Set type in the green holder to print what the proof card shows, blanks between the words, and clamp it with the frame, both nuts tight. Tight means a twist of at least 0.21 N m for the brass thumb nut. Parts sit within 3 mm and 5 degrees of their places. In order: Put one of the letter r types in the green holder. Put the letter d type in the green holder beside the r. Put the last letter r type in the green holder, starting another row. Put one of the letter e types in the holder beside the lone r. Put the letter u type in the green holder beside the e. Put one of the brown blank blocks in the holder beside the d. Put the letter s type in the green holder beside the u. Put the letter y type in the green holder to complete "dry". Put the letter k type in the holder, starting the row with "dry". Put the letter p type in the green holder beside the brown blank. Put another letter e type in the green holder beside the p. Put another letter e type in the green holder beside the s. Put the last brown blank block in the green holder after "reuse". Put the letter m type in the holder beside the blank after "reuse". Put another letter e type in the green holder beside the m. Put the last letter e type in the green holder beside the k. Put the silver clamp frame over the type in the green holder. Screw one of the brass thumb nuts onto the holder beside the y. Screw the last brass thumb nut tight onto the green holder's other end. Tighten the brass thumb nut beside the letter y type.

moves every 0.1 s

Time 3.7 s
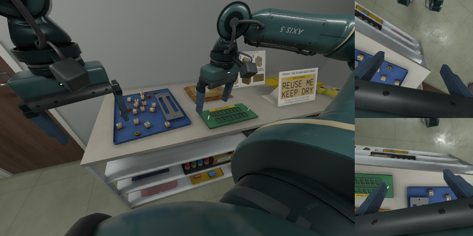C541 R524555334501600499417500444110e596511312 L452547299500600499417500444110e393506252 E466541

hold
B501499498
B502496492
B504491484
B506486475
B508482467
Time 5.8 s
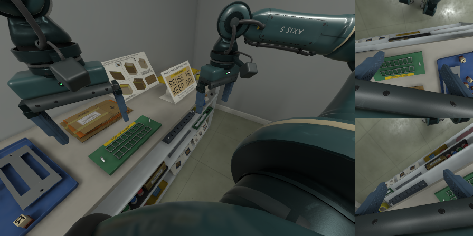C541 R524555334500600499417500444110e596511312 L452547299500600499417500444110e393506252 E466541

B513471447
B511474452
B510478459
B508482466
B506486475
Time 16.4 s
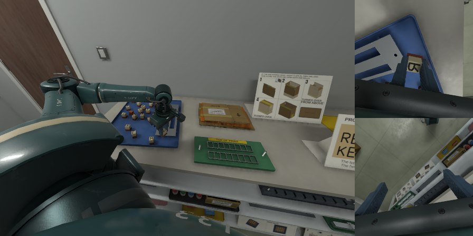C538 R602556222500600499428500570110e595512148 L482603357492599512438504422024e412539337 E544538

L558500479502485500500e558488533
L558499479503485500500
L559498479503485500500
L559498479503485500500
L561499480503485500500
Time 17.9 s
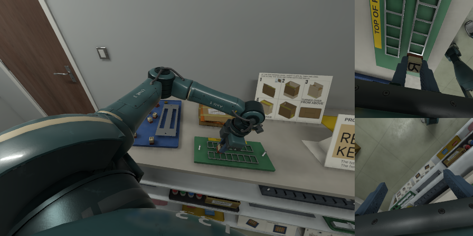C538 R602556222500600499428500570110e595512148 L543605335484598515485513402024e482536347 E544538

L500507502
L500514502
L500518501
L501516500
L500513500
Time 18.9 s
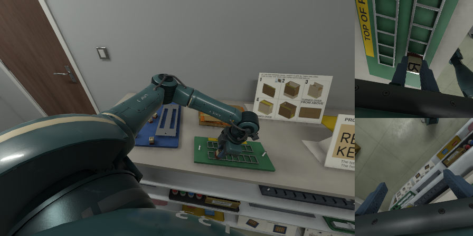C538 R602556222500600499428500570110e595512147 L543615335484597515485513402024e483541347 E544538

L502502498496500495500
L500504500491499489500
L499506501489499487500
L498507501490500488500
L499503500494500493500
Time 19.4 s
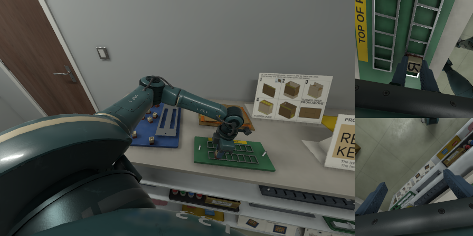C538 R602556222500600499428500570110e595512147 L543617336501600501488501401024e473544350 E544538

hold
hold
L500502500499500500516
hold
L500501500500500500500
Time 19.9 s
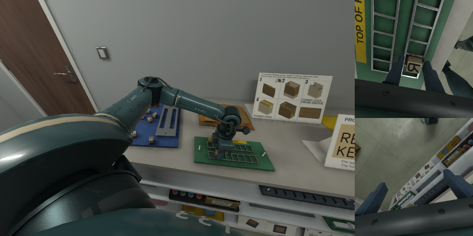C538 R602556222500600499428500570110e595512147 L543617336501600500488500401040e471544350 E544538

hold
hold
hold
L500498500
L499492500
L497484502
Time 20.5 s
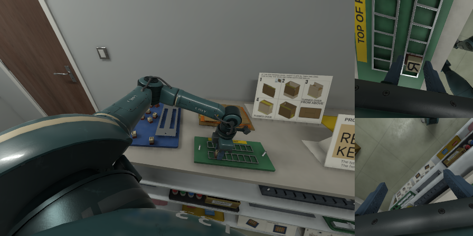C538 R602556222500600499428500570110e595512147 L543616335501600500488500401040e471544350 E544538

L489477508
L478473515500501500500
L462482523
L451494530500501500500
L445501533500501501500
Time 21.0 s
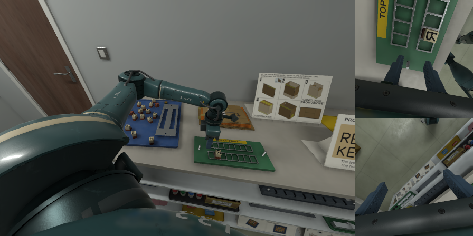C538 R602556222499600499428500570110e595512148 L528606345501600500487500401040e453540351 E544538

L447501533500502501500
L446501533e449498489
L445501533500501500500e452498487
L446502533500501500500e456500485
L448502533500502500500e462502483
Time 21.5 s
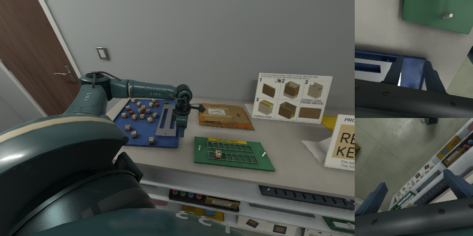C538 R602557222499600499428500570110e595512147 L502607361501600500485500401040e426540345 E544538

L448500534e466501483
L447499534500501501500
L446500534500501501500
L446502534
L446501534500501500500
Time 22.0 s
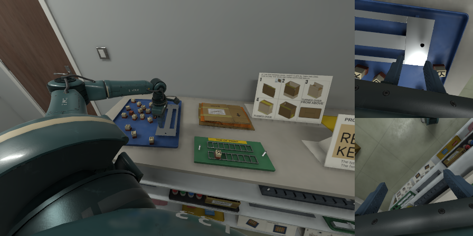C538 R602556222500600499428500570110e595512147 L474607379501600500482500402040e411540336 E544538

L447499534500502500500
L447500534
L448501534501501501500
L449501534501502501500
L450501533
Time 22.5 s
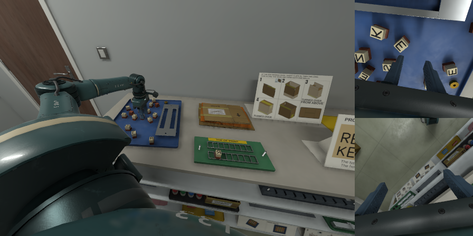C538 R602556222500600499428500570110e595512147 L443607399501600500479500402040e407540333 E544538

L452503530
L455507526500501500500
L470512518
L487515510501501501500
L498511504
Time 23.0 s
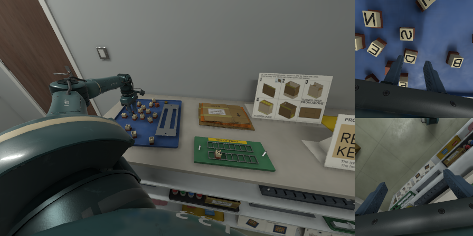C538 R602556222500600499428500570110e595512147 L425611410501600499478499402040e412542337 E544538

hold
hold
hold
L499503503
L499507505
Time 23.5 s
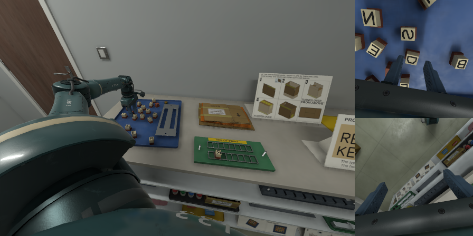C538 R602556222500600499428500570110e595512148 L424614411500600500477500403040e413542337 E544538

L499513504
L499515503
L499514502
L500512501
hold
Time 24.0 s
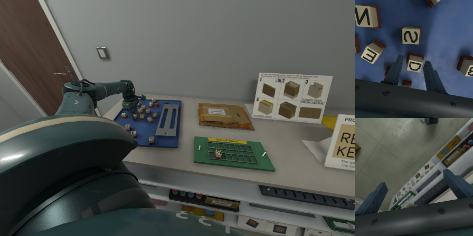C538 R602556222500600499428500570110e595512147 L424621412500600500477500403040e416544339 E544538

hold
L500500500
L500500500500500500471
hold
hold
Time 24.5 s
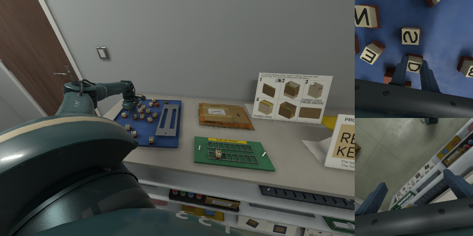C538 R602556222500600499428500570110e595512147 L424621412500600500477500403025e416544340 E544538

hold
hold
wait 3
L500492500
L501483499
L507469495
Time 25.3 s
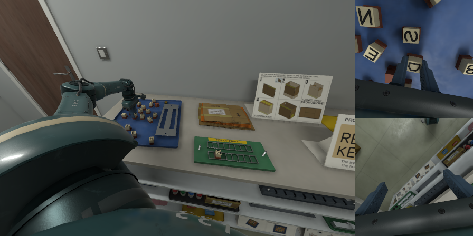C538 R602556222500600499428500570110e595512147 L424618412500600500477500403024e415543339 E544538

L515461491
L531468483501499501500
L545480474502499502500
L552492470502499502500
L553498469501499501500
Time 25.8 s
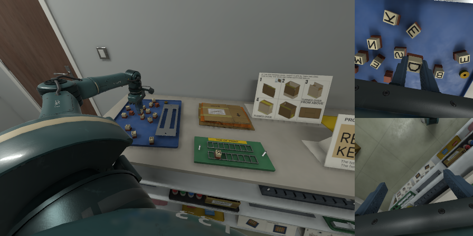C538 R602556222500600499428500570110e595512148 L442604402498600503479503402024e408540334 E544538

L554501468501499501500
L552500467501499502500
L552501467501499502500
L551501468501499502500
L551500469501499501500e519499514
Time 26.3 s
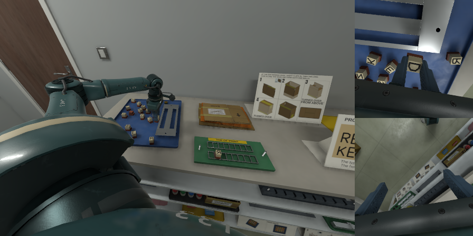C538 R602556222500600499428500570110e595512148 L469604385494600506480504402024e412541337 E544538

L552498468502499501500e524498517
L554497468502499502500e530498519
L553497468502499502500
L553497468501498502500
L552499468501498502500
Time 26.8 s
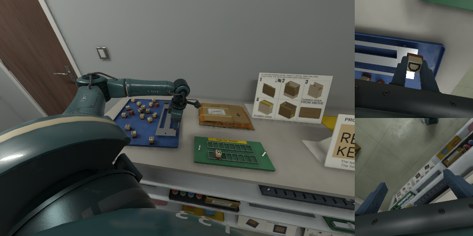C538 R602556222500600499428500570110e595512148 L497602368491599509482507402024e429540346 E544538

L552500468502499502500
L552500469
L553500468502499501500e555498509
L553500468502499502500
L553500468502499502500
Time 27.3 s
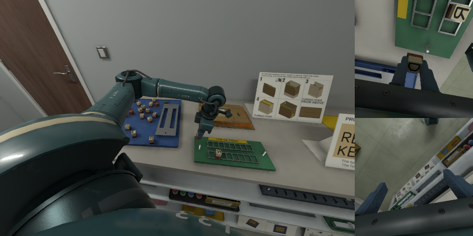C538 R602556222500600499428500570110e595511148 L522602353487598512484510402024e458540351 E544538

L552501468501499501500
L548502471502499501500
L544503473502499501500
L533504480
L520505488
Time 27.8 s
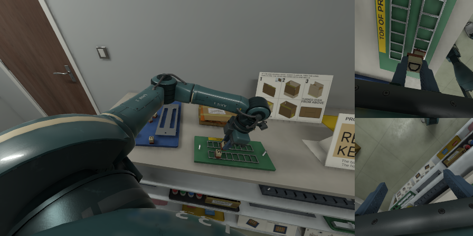C538 R602555222500600499428500570110e595511148 L547603337484598515485513402024e485541346 E544538

L508505495500500500500
L502504498
L500502500
hold
hold
hold
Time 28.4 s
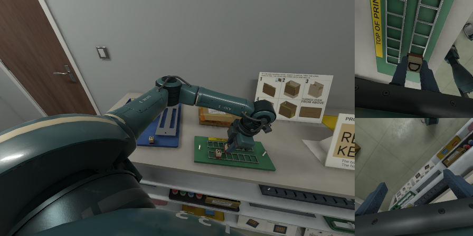C538 R602555222500600499428500570110e595511148 L550604335484598515485513402024e488542345 E544538

L500506500
L499512500
L499516500
L499516500
L498513500
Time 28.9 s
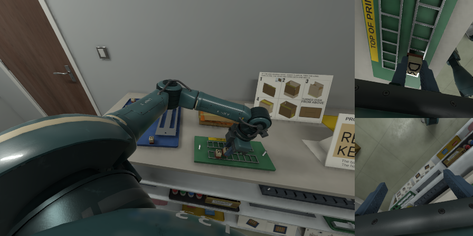C538 R602555222500600499428500570110e595511148 L550611335483597515485513402024e488545345 E544538

L498508500
L498506500
L500505500
L502503498
L504502496500500499500
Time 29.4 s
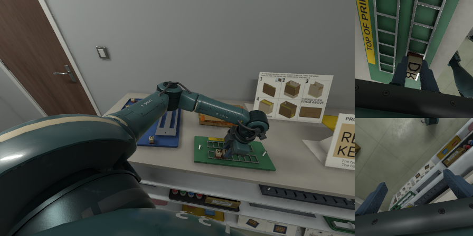C538 R602555222500600499428500570110e595511148 L550614335484598515485513402024e488547345 E544538

L502503497496500495500
L500505499491499489500
L498506501489499487500
L498506501490500489500
L498502501494500494500
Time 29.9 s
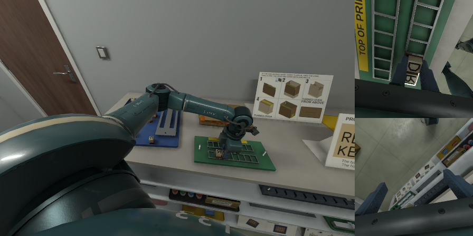C538 R602555222499600499428500570110e595511147 L549616335498600502487502401024e477550348 E544538

L499501500
hold
L500500500500500500500
L500500500500500500516
hold
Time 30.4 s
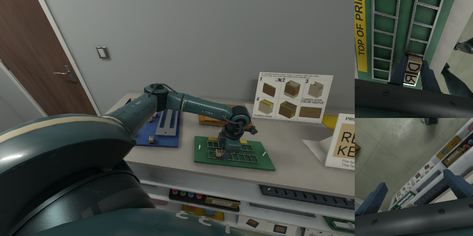C538 R602555222500600499428500570110e595511148 L549616335501600500488500401027e476550348 E544538

hold
hold
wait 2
L500499500
L500493500
L498485500500500499500
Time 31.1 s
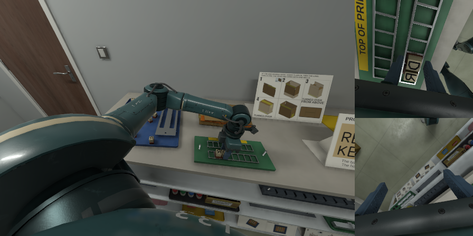C538 R602555222500600499428500570110e595511148 L549614335501600500488500401040e476550348 E544538

L490475502500499498500
L478471505500499497500
L462480510499498494500
L450495513499497492500
L445503515499496492500e426496497
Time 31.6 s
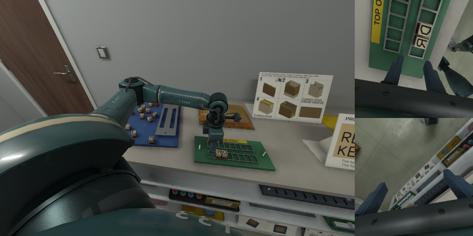C538 R602555222499600499428500570110e595511148 L531605339511599500491501400040e455546351 E544538

L445503516500496492500
L445503516500496491500
L443502515500496491500
L443500515499496491500
L445499514499497492500
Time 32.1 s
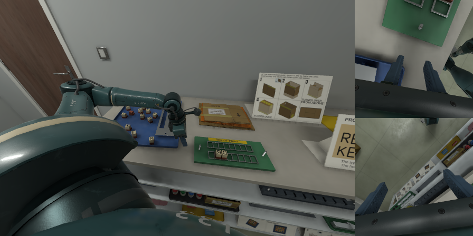C538 R602556222499600499428500570110e595512147 L505607347526597501498501400040e417543340 E544538

L445500515500497492500
L445500515500496491500
L445500516499496491500
L446501517499496492500e466489454
L449504517500497492500
